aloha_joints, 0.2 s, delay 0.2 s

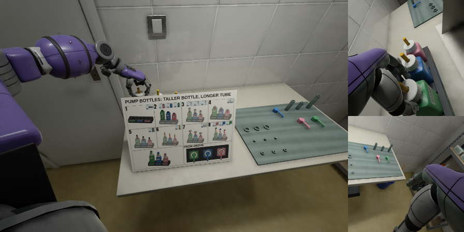R joints 95 84 -39 109 -96 89 -157, 438 -400 408, 0 0 -100, 100 0 0, 96, tips 15 -12 123, 21 106 124, 4 106 125, -13 107 122. L joints 91 86 -82 80 118 -51 -50, 456 497 171, -1 1 -100, -86 51 1, 47, tips 15 -16 125, 24 -77 125, 7 -78 125, -10 -41 65. Torso joints 469. Base. Head 37 46. Camera 132 49 559, 56 42 -71, 60 -80 0
[1.596, 1.505, -1.428, 1.395, 2.062, -0.897, -0.866, 0.48, 0.015, -0.016, 0.125, 0.024, -0.077, 0.125, 0.007, -0.078, 0.125, -0.010, -0.041, 0.065, 1.651, 1.462, -0.688, 1.905, -1.670, 1.550, -2.739, 1.00, 0.015, -0.012, 0.123, 0.021, 0.106, 0.124, 0.004, 0.106, 0.125, -0.013, 0.107, 0.122, 0.469, 0.000, 0.000, 0.000, 0.648, 0.797]

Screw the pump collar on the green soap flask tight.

[1.552, 1.606, -1.418, 1.712, 1.385, -0.707, 0.268, 0.48, 0.015, -0.015, 0.125, 0.024, -0.077, 0.125, 0.007, -0.078, 0.125, -0.010, -0.040, 0.066, 1.651, 1.462, -0.688, 1.905, -1.671, 1.551, -2.738, 1.00, 0.015, -0.012, 0.123, 0.021, 0.106, 0.124, 0.004, 0.106, 0.125, -0.013, 0.107, 0.122, 0.469, 0.000, 0.000, 0.000, 0.647, 0.796]
